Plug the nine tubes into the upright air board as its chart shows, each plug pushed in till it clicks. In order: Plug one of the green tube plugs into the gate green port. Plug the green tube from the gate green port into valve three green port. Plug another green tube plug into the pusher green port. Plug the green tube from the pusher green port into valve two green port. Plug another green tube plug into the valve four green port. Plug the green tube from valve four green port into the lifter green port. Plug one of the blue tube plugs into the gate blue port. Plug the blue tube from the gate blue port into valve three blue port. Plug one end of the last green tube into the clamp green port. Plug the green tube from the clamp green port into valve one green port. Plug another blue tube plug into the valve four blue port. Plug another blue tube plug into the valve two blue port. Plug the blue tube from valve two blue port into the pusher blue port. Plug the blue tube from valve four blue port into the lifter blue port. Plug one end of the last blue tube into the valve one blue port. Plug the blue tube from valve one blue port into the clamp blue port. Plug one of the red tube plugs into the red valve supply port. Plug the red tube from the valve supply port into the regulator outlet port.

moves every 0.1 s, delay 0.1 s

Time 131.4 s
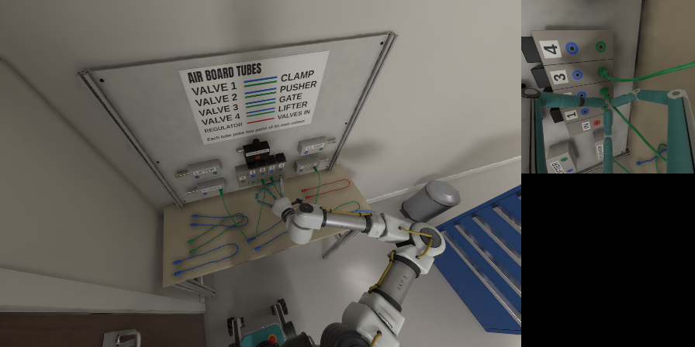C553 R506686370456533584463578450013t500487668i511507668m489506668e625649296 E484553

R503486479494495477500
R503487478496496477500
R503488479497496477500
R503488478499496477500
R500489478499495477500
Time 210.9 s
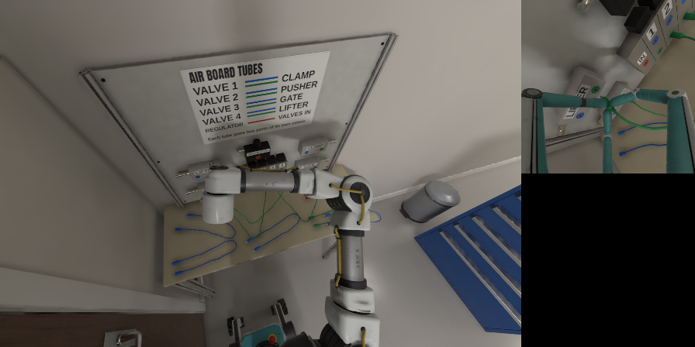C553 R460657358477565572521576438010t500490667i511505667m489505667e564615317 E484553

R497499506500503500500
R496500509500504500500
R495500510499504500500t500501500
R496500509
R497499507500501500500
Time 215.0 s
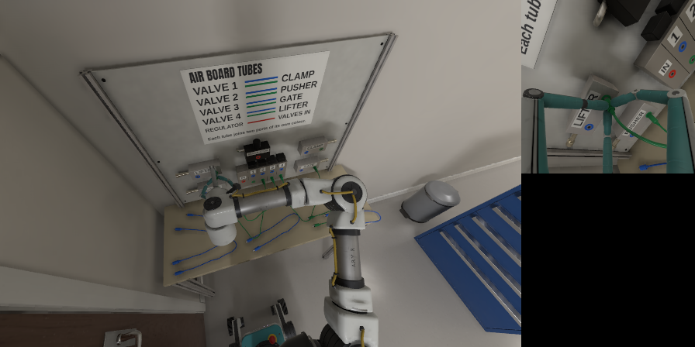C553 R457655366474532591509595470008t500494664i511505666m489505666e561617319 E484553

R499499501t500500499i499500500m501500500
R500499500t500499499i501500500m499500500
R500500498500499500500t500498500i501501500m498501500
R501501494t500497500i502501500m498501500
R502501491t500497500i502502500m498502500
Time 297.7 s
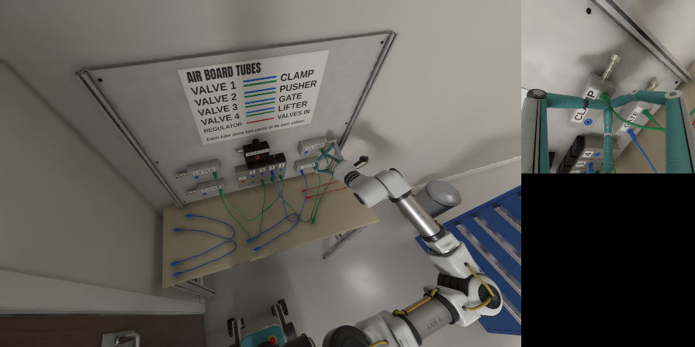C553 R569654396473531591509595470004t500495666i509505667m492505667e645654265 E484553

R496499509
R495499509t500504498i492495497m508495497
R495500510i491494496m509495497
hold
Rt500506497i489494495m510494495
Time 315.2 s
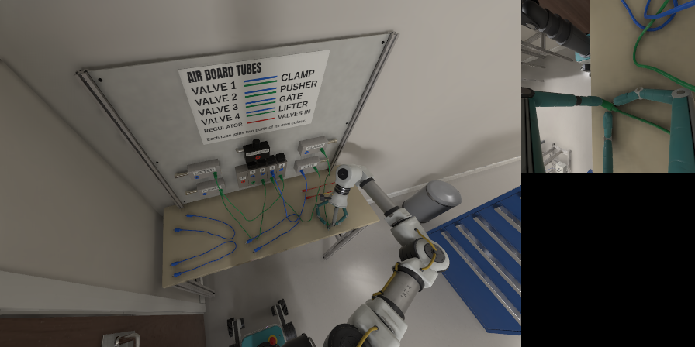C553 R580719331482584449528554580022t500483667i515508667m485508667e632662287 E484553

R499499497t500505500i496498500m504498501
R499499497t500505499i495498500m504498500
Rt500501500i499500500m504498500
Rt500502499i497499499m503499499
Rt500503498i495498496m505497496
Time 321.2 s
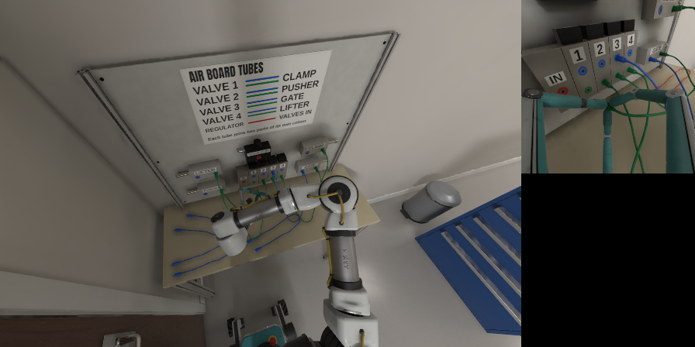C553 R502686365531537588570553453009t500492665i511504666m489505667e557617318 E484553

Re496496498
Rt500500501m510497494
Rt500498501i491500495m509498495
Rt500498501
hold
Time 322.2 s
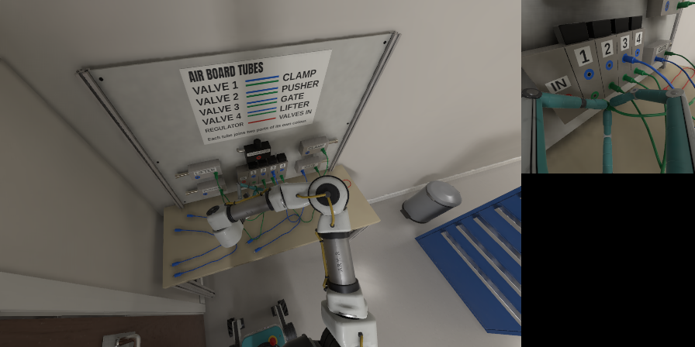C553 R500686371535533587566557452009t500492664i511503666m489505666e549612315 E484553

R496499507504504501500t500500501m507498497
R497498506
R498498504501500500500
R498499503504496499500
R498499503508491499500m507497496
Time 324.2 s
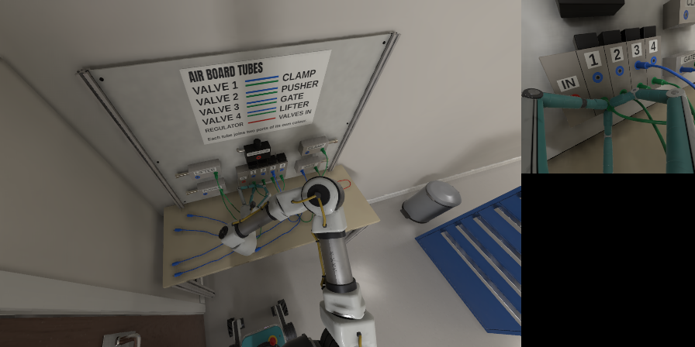C553 R497685376511505599574567488009t500492665i511503665m489506666e546613315 E484553

hold
hold
R498498501500499500500i490499496m508496497
R498498500498498500500t500501500i496500499m503498499
R499498499496496499500t500499500i500500501m500500501
R500499498494494498500i501500500m499500500e517488495
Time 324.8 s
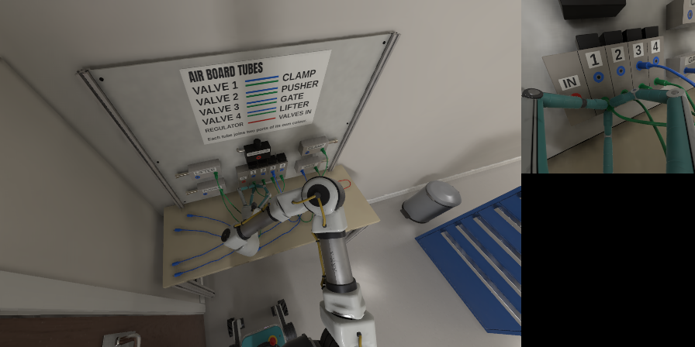C553 R497685376509504600574566491009t500492665i511504665m489506666e546613315 E484553

R501500496492493497500t500497500i502501500m498501500
R503500493491492497500t500497500
R504501491491492497500t500496500i503502500m497502500
R504501490491492498500t500496500i502502500m498501500
Rt500496502i501503501m499501501
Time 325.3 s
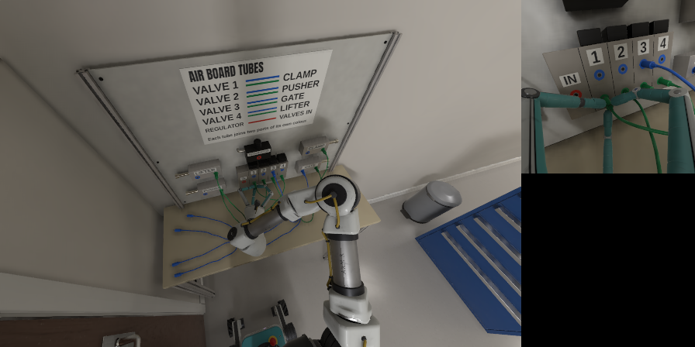C553 R497686374499514599577563492015t500488665i514505666m487507666e555607312 E484553

R500500495496497499500t500497502
R499499498t500498502i500502501
Rt500498501i500501501
hold
Rm499500500
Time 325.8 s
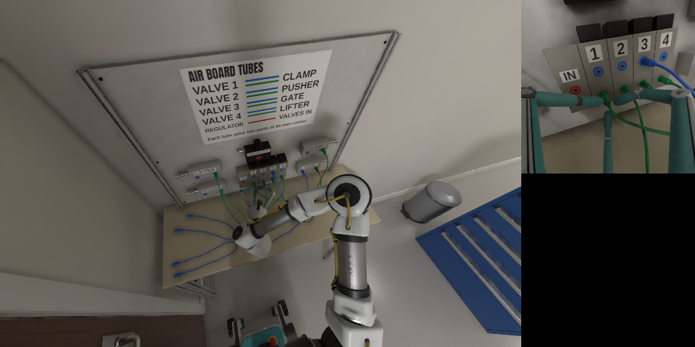C553 R497686372495520598579561492021t500483667i515508667m486508667e559605311 E484553

R499498499t500505500i496498500m504498500
R499497499
R499496499500500499500t500505500i496498500
Rt500505500i496498500m504498500
Rt500505500i496498500m504498500
Rt500505500i496498500m504498500
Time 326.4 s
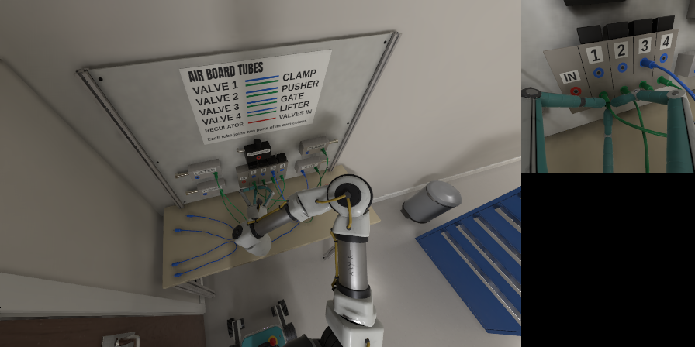C553 R497686372495520598579561492010t500489668i510506667m490506667e560604310 E484553

R499498501t500505500i496498500m504497500
R498498502t500505500i501500500m499500500
R497498505t500505497i494496496m506496496
R497499507t500510493i487492491m513492491
R498500507t500512491i481489488m519489488
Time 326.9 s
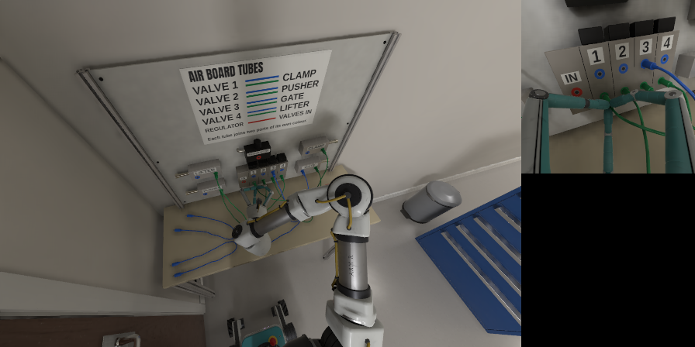C553 R497685373495520598579561492004t500496667i509505668m491505668e560604311 E484553

R497499509
R497499510
R496499511
R496499511
R496499511
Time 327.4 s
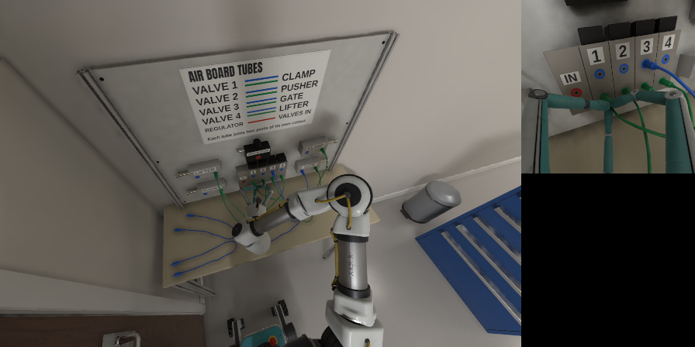C553 R496686374495520598579561492004t500497665i509506666m491506666e559605312 E484553

hold
hold
R495498511
hold
R495498511
R495498511
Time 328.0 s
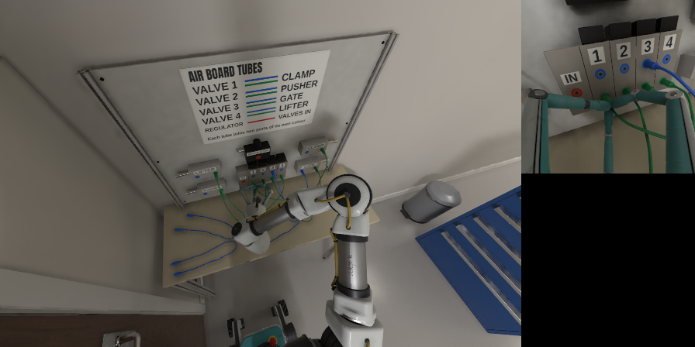C553 R496686375495520598579561492004t500497664i509506666m491507666e559605312 E484553

hold
hold
R495497511
R494496511
hold
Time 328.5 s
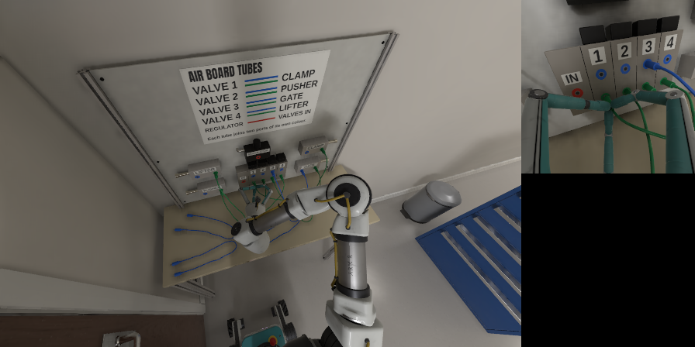C553 R495686375495520598579560492004t500497664i509506666m491507666e559605312 E484553

R495497508
R497498509
R498499509
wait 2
R500500506t500508495i485491493m515491493e500500500
R501501503t500503498i494497498m506497498
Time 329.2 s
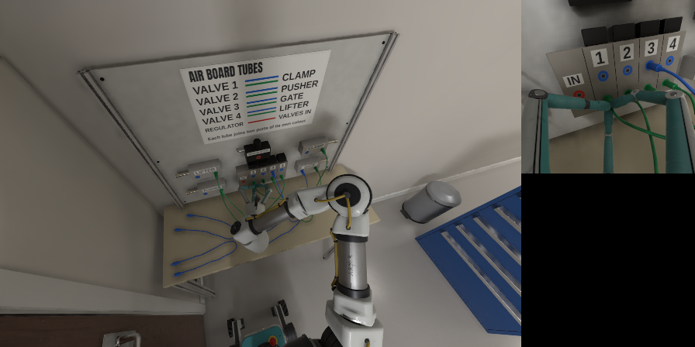C553 R495685376495520598579560492003t500497664i509506666m491506666e559605312 E484553

R502501501t500499500i500500501m500500501
R502501499t500499500
R503500496t500498500i502502501m498502501
R503500493t500498500
R504499488i502502500m498502500
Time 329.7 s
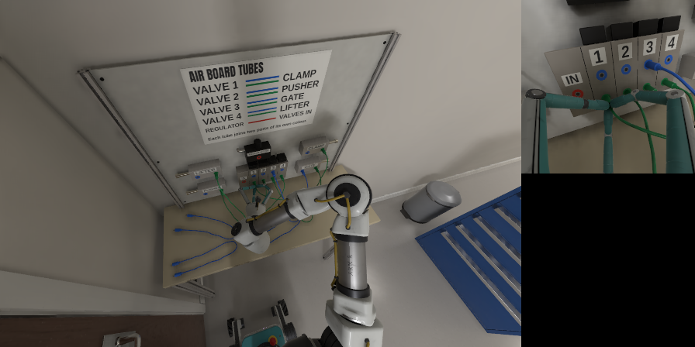C553 R496686374495520598579561492007t500494665i510506667m490506667e559604311 E484553

R505498482500500501500t500498500i501500500m500500499
R505496480498501502500t500495501i499499500m501499500
R505495479494502504500t500495502i499499501m500499501
R504493481490503507500t500496502i500500501e520492493
R504491483487504509500
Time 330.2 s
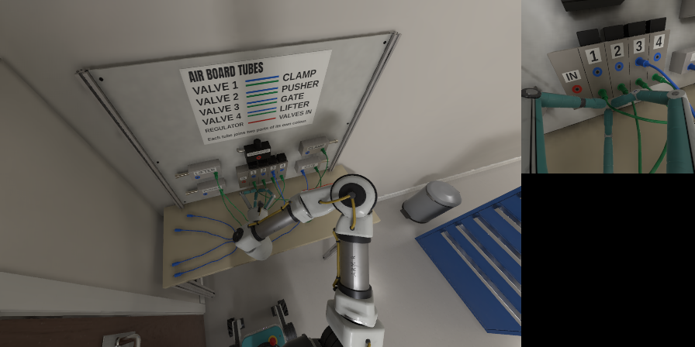C553 R499685367496524597577563488011t500489666i510506667m489506667e561603310 E484553

R504489484485504512500t500499501
R504489485484505514500
R504489485485505516500
R504489485485505516500
R504489485486504517500e541505490
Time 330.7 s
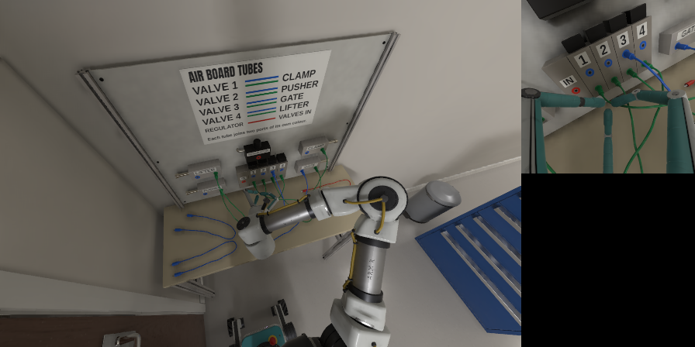C553 R500683361496542590563571470012t500488667i511507668m489506667e574601307 E484553

R504489485487504518500e542506489
R505490484488504519500
R505490484489504519500
R505490485491504520500
R505490485492504520500
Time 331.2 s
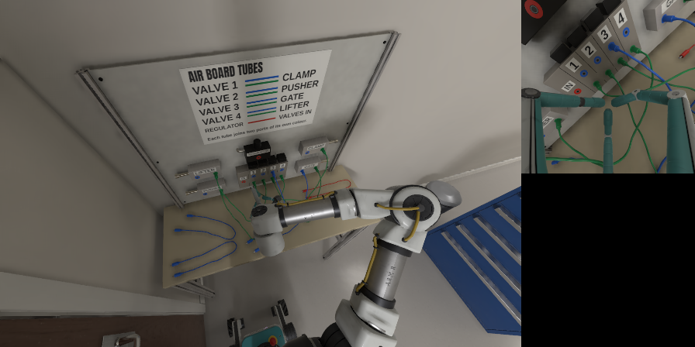C553 R502680354488556582542578453012t500488667i511507668m489506667e590603302 E484553

R505491485493504520500
R505492485494504519500e535516489
R504494489496503514500
hold
hold
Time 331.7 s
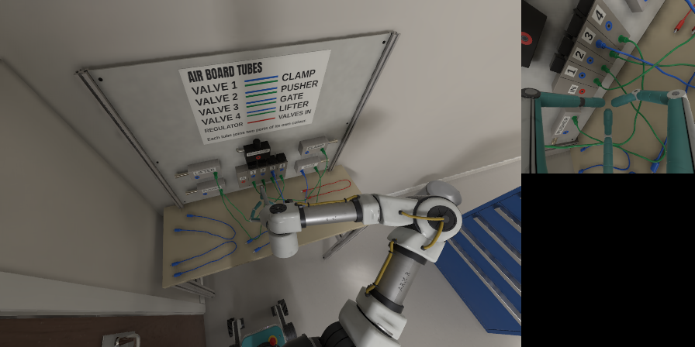C553 R503677349477559578519581444012t500488667i511507668m489506667e604609299 E484553

hold
hold
R507502488497498499500
R516506478493495497500
R525513475489492494500
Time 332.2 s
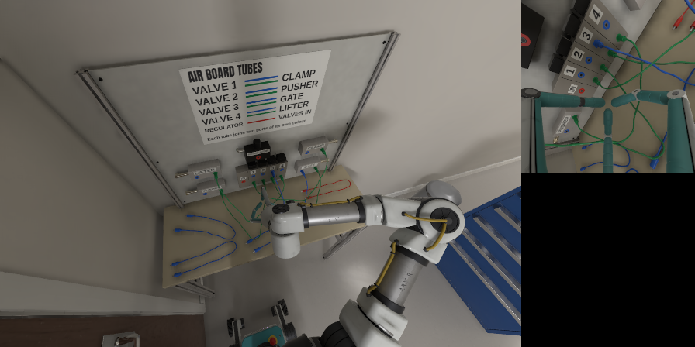C553 R505678347476560576518580443012t500488667i511507668m489506667e606610298 E484553

R530517479486489492500
R531522484484488491500
R531523486483487490500e538531478
R531523487484487489500e531529481
R530523487484487488500
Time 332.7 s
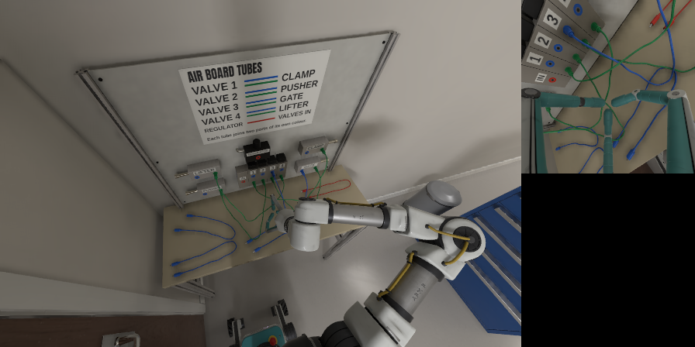C553 R517687339474577559537564432012t500488667i511507668m489506667e621620290 E484553

R531524487485488487500
R531524487485488487500
R532524487486488486500e513526495
R531524487486487485500e510523498
R531524487487487485500
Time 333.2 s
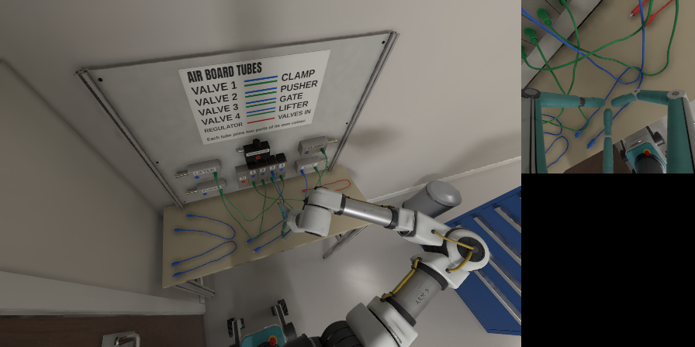C553 R530698333481591537559541430012t500488667i511507668m489506667e629630286 E484553

R530522488488488485500
R521515491492492489500
R511508494
hold
hold
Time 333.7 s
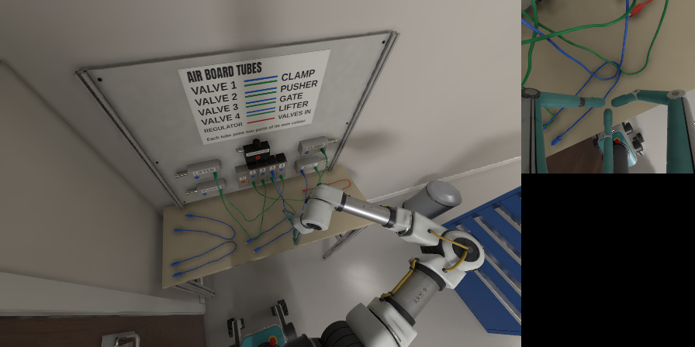C553 R540706328492597523572522435012t500488667i511507668m489506667e631634286 E484553

hold
hold
R498509502t500501500i499499500m501500500
R497520505500500499500
R496527506
R496527506
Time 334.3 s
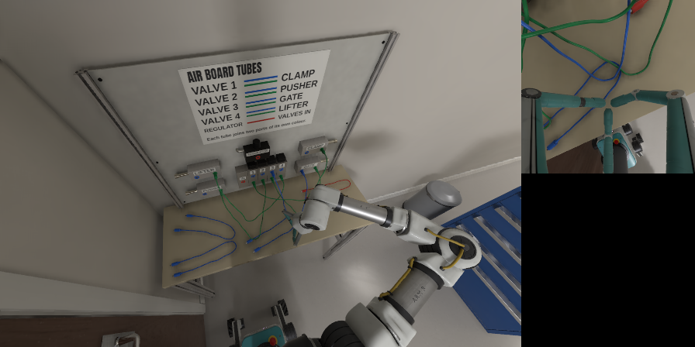C553 R540710329493597523573521434011t500489667i510506667m490506667e630635287 E484553

R497523505
R498519504e499505503
R498514503e501503501
R499511501e501503500
R499506500e500502500
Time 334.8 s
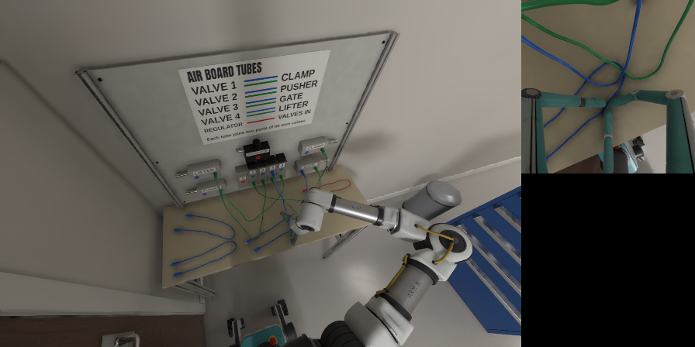C553 R539719332494597523573520434010t500489667i510506667m490506667e628636290 E484553

R500503499
R506500494
R513500489
R521500484m499501502
R526500481e528529470
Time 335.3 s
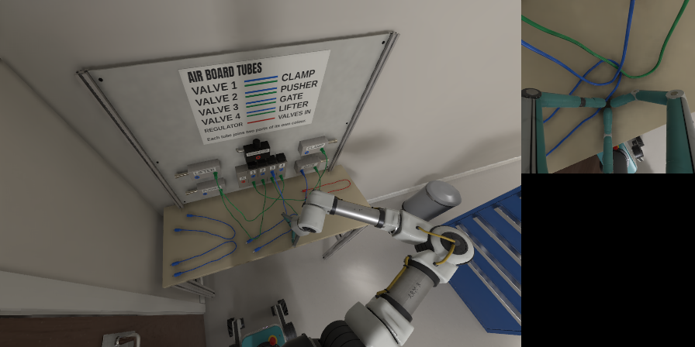C553 R542721331493597523573521434009t500489667i510506667m491505666e630637289 E484553

R530500482
R532500485m498502503
R534499489m498503503
R535500492m498504503
R536500495m498504503
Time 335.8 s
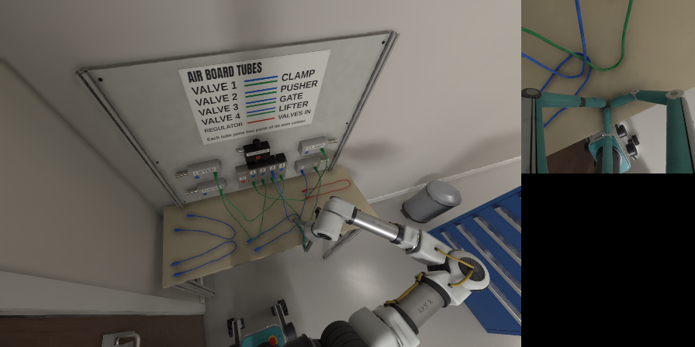C553 R554720325493597523573521434009t500489667i510506667m491504667e640648276 E484553

R535500496
R526500497m497504503
hold
Rm497505503
hold
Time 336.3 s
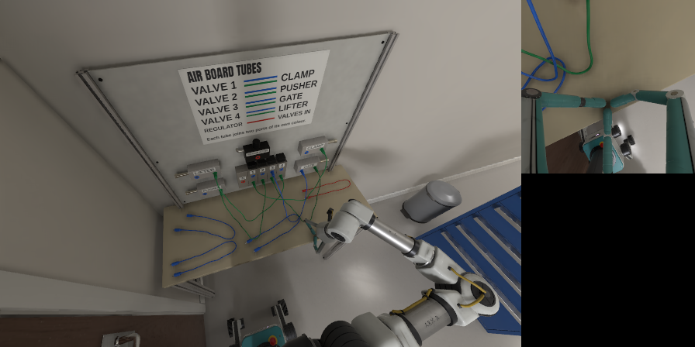C553 R565720324493597523573521434010t500489667i510506667m490505667e646657263 E484553

hold
R498495500499500499500
R494489501497500499500m498504503
R484484504492500498500m499503503
R475483506488500497500m501498499
R465485509485500496500m502497498e467457555
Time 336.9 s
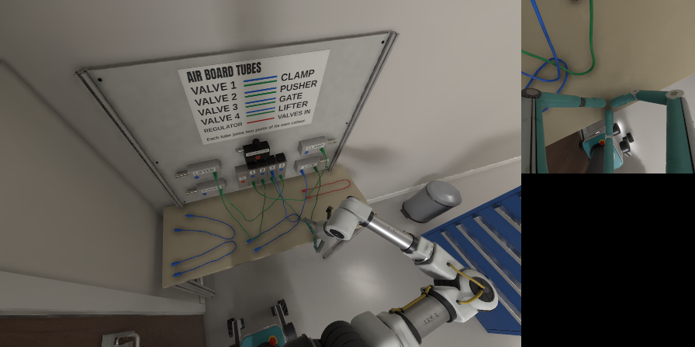C553 R563718325494598520573518434013t500489667i510506667m488509670e644654267 E484553

R459489510485500495500
R457494510488500496500m501498499
R457498509492500498500
R462504507496500499500
R467508505
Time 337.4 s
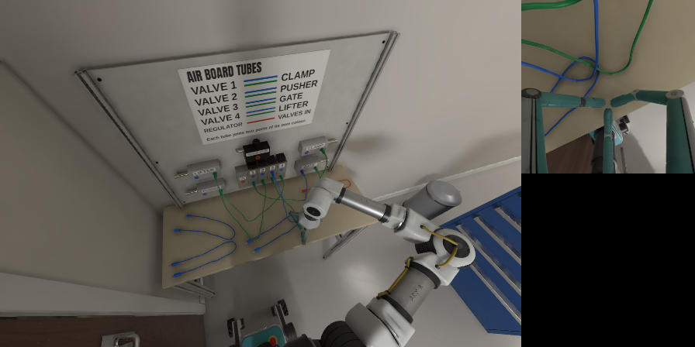C553 R548714327500600501573500432011t500489667i510506667m490506668e629638289 E484553

R476511503
R485513502
R493513500
R497511499
R498507499
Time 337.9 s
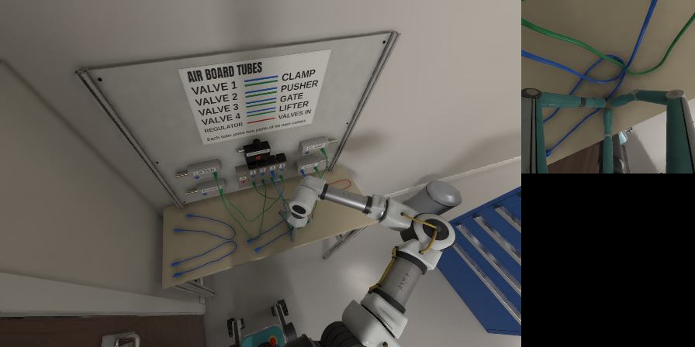C553 R539719329501600500573499432010t500489667i510506667m490506668e621635297 E484553

R499503499
hold
hold
R507500494t500499501e508503491
R514500489e515505486
R522500484e522509479
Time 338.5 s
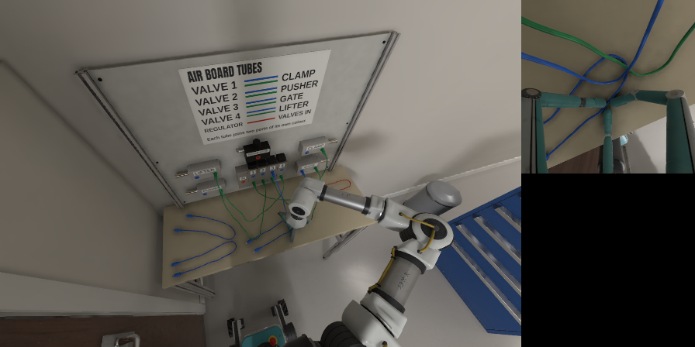C553 R539721329500600500573500432010t500489667i510506667m490506668e621636297 E484553

R527500482e526513474
R530500484e527516472
R532500486e527518470
R533500490t500499501e526519470
R535500493e524520469
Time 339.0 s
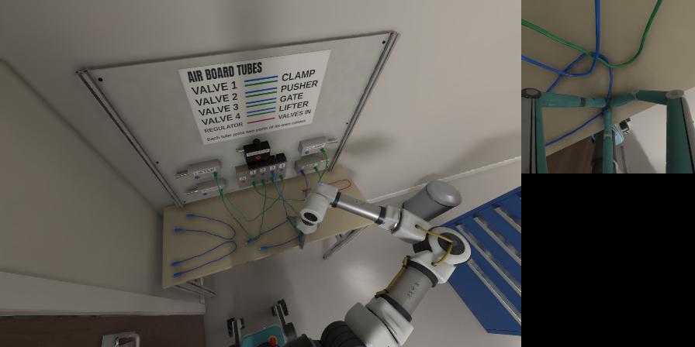C553 R550721323500600500573500432010t500489667i510506667m490506668e631641288 E484553

R535500496e522520469
R534500498
R525500498
hold
hold
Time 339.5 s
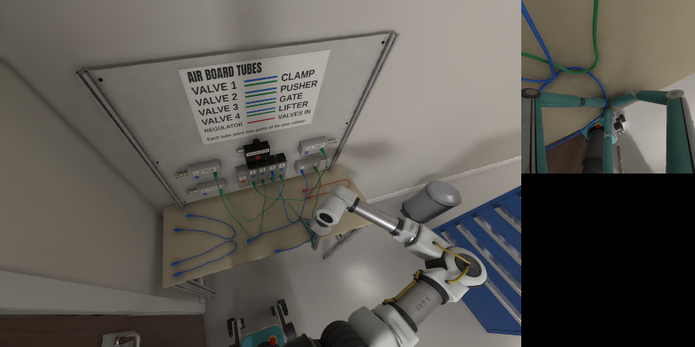C553 R563721322500600500573500432011t500488667i510506667m490506668e639648277 E484553

hold
hold
Rt500500501
hold
hold
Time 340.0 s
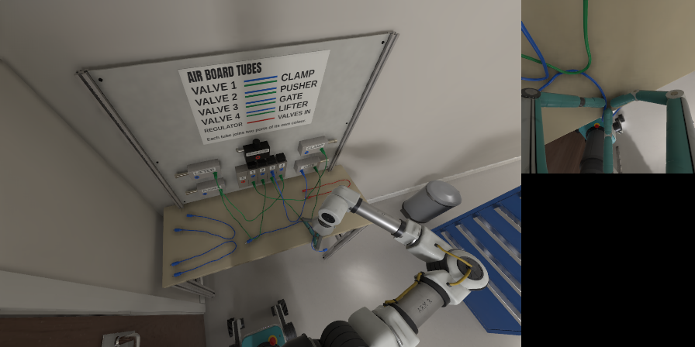C553 R564721322500600500573500432011t500488667i510506667m490506668e640649276 E484553

Rm500500499
hold
hold
hold
Rt500500501
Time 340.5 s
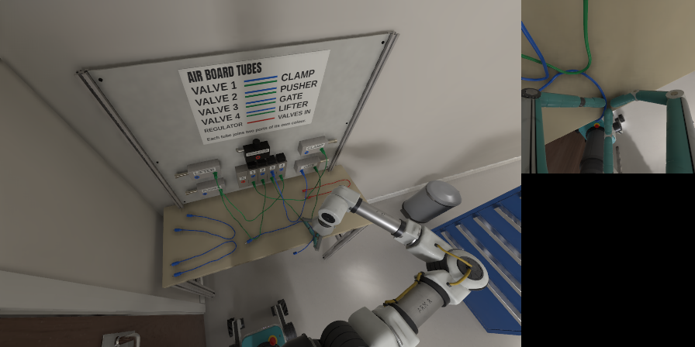C553 R564721322500600500573500432011t500488667i510506667m490506667e640649276 E484553

Rm500499500
hold
Rm500499501
hold
hold
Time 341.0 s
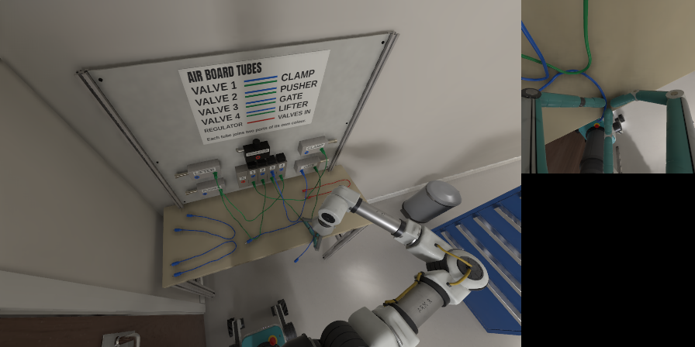C553 R564721322500600500573500432011t500488668i510506667m490506667e640649276 E484553

hold
R500501499t500501501
hold
hold
Rt500500501
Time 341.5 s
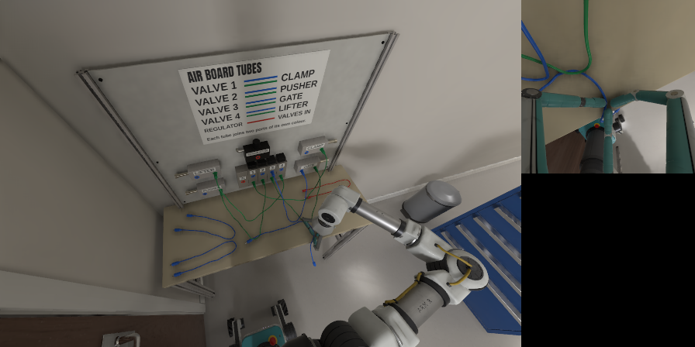C553 R564721322500600500573500432010t500489668i510506667m490506668e640649276 E484553

Rm500499499
hold
hold
Rt500499501
hold
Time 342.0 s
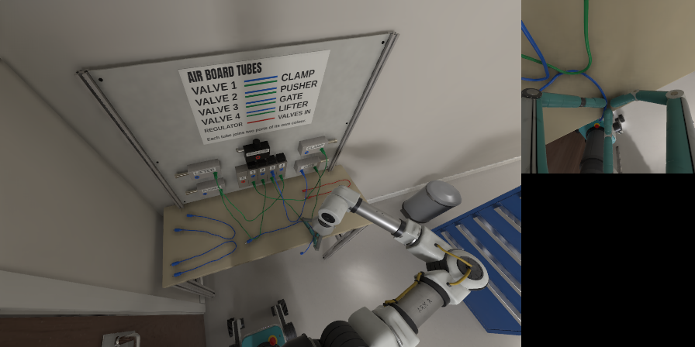C553 R564721322500600500573500432010t500489668i510506667m490506667e640649276 E484553

hold
hold
hold
hold
Rm501499500
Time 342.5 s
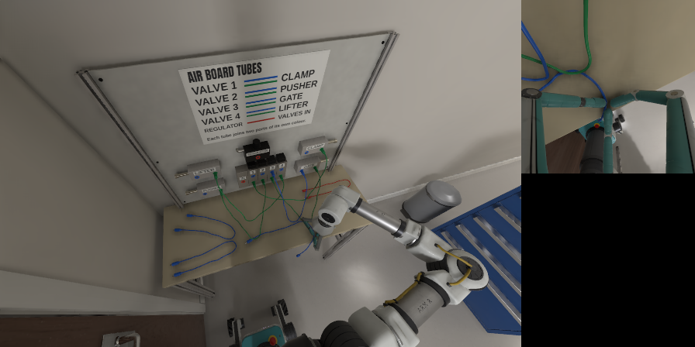C553 R564721322500600500573500432010t500489667i510506667m490506667e640649276 E484553

Rt500499501
hold
hold
hold
hold
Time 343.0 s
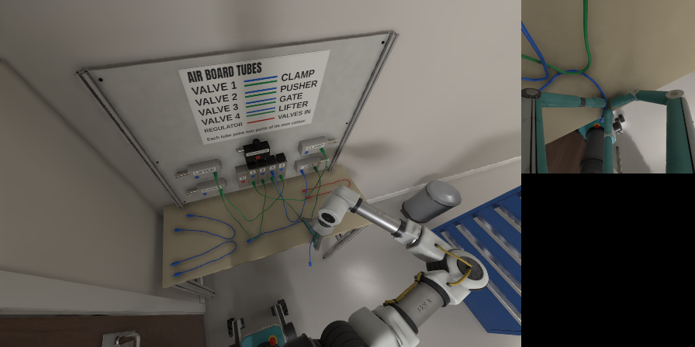C553 R564721322500600500573500432010t500489667i510506667m490506668e640649276 E484553

hold
Rt500499501
hold
hold
hold
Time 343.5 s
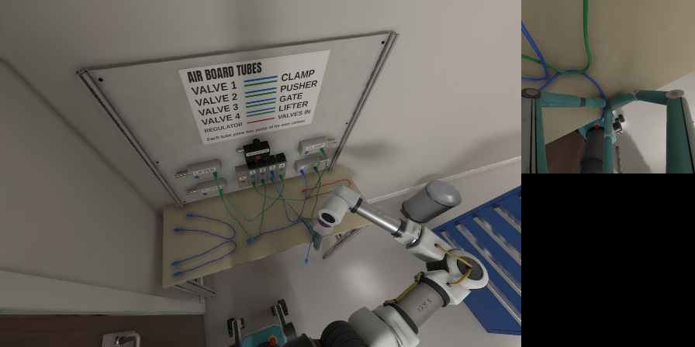C553 R564721322500600500573500432010t500488667i510506667m490506668e640649276 E484553

hold
hold
hold
Rm500500499
hold
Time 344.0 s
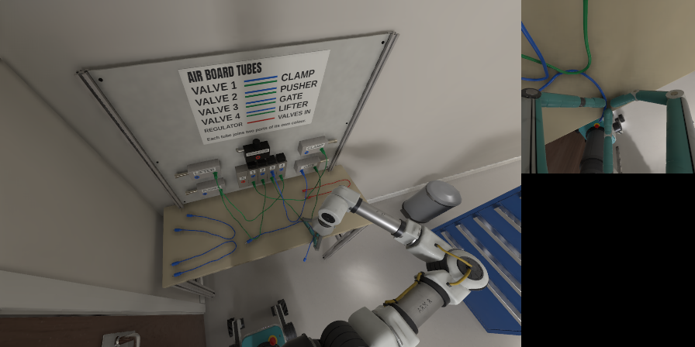C553 R564721322500600500573500432010t500488667i510506667m490506668e640649276 E484553

hold
Rt500499502
Rm500499500
hold
hold
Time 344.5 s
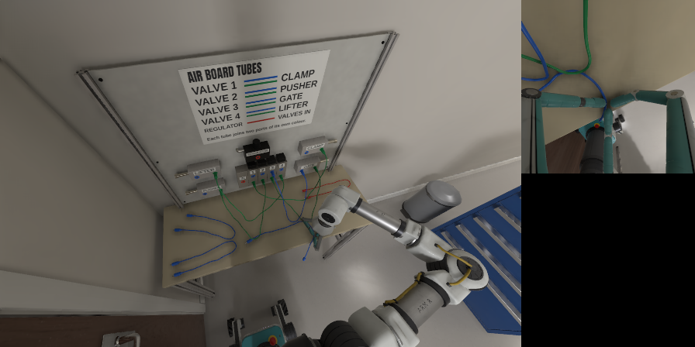C553 R564721322500600500573500432010t500489667i510506667m490506667e640649276 E484553

Rm501500501
hold
hold
Rm500499500
Rt500498501
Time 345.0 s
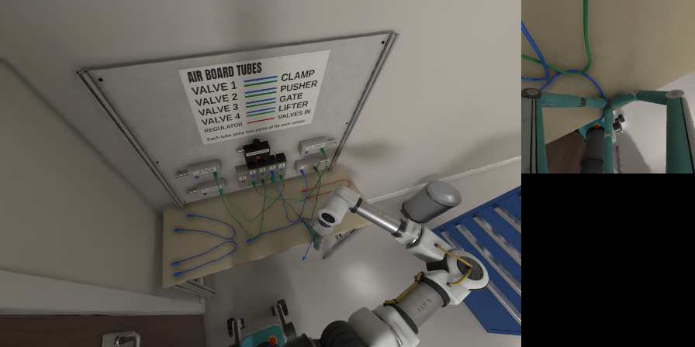C553 R564721322500600500573500432010t500489668i510506667m490506668e640649276 E484553

hold
Rt500500501i499499500m502498499
Rt500504500i496498500m505497499
Rt500505500
Rt500505500i496498500m505497500
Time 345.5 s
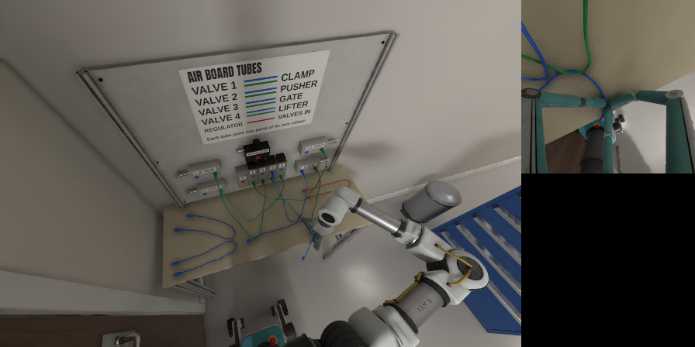C553 R564721322500600500573500432008t500489667i509505667m491505668e640649276 E484553

Rt500504500i496497500m504497500
Rt500504500i496497500m505497499
Rt500505500i496497500m501499499
Rt500500499i495497499
Rt500501499i498499498m502498498
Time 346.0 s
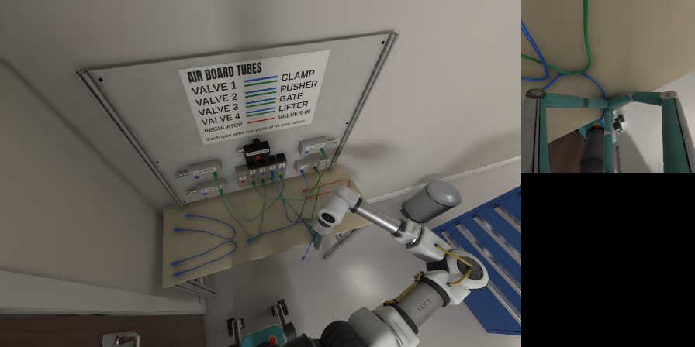C553 R564721322500600500573500432001t500493668i505503669m494505669e640649276 E484553

Rt500504498i495497497m505496497
Rt500506497i493496496m507495496
Rt500506497i493496496
hold
hold
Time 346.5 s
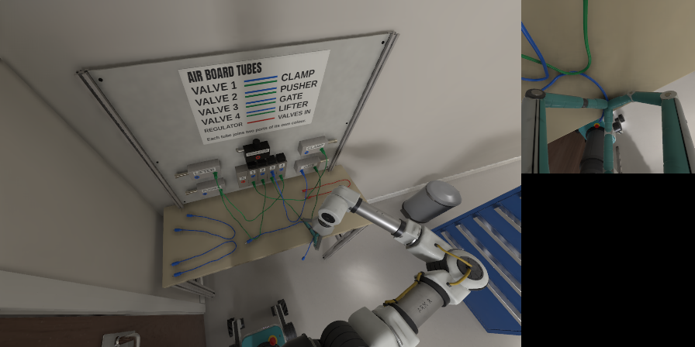C553 R564721322500600500573500432000t500493667i504502668m494504668e640649276 E484553

hold
hold
R503500504
R507499509
R512498513
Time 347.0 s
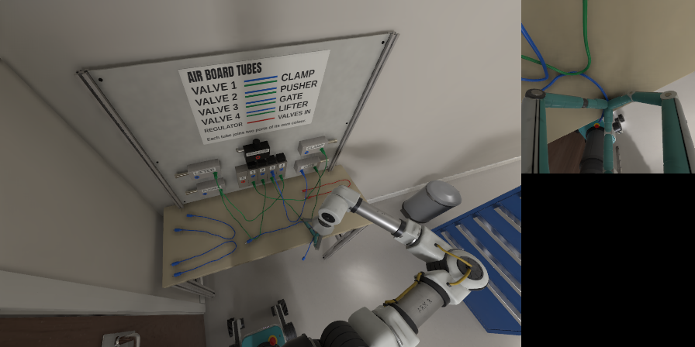C553 R565721323500600500573500432000t500493667i504503668m494504668e640649276 E484553

R515497515
R518495515
R519493515
R520491514
R519491513
